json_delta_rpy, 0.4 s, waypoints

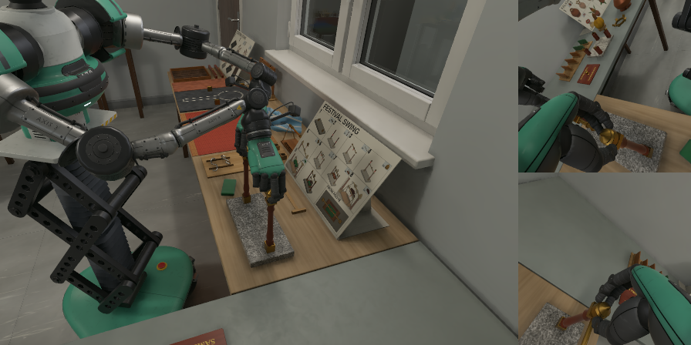R 592 -107 224, 0 0 -100, 46 -89 0, 20, tips 15 29 124, 24 63 125, 6 64 125, -10 43 56, -22 41 51. L 493 88 223, 0 0 -100, 21 98 0, 19, tips 15 -30 124, 24 -64 125, 6 -63 125, -10 -43 56, -22 -42 51. Base. Camera 643 -688 697, -12 81 -58, 99 15 1

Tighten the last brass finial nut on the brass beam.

{"right": {"position": {"x": -0.2, "y": 0.5, "z": 0.7}, "rotation": {"roll": 0.0, "pitch": 0.0, "yaw": 16.8}, "grip": 0.30, "thumb": {"thumb_x": 0.0, "thumb_y": -5.5, "thumb_z": 0.0}, "index": {"index_x": 0.1, "index_y": 5.7, "index_z": 0.0}, "middle": {"middle_x": 0.0, "middle_y": 5.6, "middle_z": -0.1}, "ring": {"ring_x": -0.1, "ring_y": -0.9, "ring_z": 1.9}, "little": {"little_x": 0.6, "little_y": -0.8, "little_z": 0.7}}, "left": {"position": {"x": -1.5, "y": 0.0, "z": 0.5}, "rotation": {"roll": -0.1, "pitch": 0.1, "yaw": 17.1}, "grip": 0.29, "thumb": {"thumb_x": -0.1, "thumb_y": 4.7, "thumb_z": 0.0}, "index": {"index_x": 0.1, "index_y": -6.2, "index_z": 0.0}, "middle": {"middle_x": 0.0, "middle_y": -6.1, "middle_z": 0.0}, "ring": {"ring_x": -0.1, "ring_y": 0.4, "ring_z": 1.8}, "little": {"little_x": 0.2, "little_y": 1.0, "little_z": 1.5}}, "base": {"forward": 0.1, "left": -0.1, "turn_left": 0.0}}
